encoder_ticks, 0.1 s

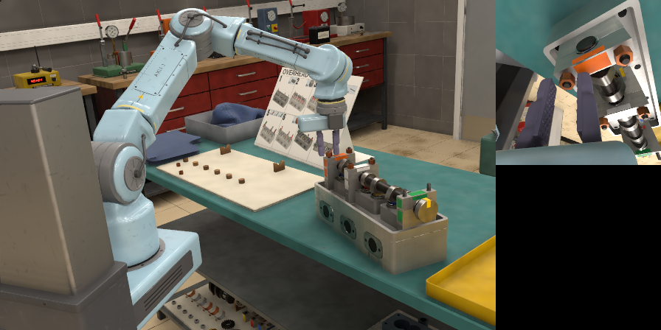R joints -1 56 -73 100 34 82 42, 449 -341 168, 0 -1 -100, 44 -90 1, 23. Torso joints 502. Base. Camera -688 -627 535, 87 39 -32, 38 -92 -9
2035,2683,1222,3186,2430,2987,2530,23,502,0,0,2048

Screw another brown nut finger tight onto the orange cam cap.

2056,2629,1299,3181,2387,2922,2292,23,501,0,0,2048
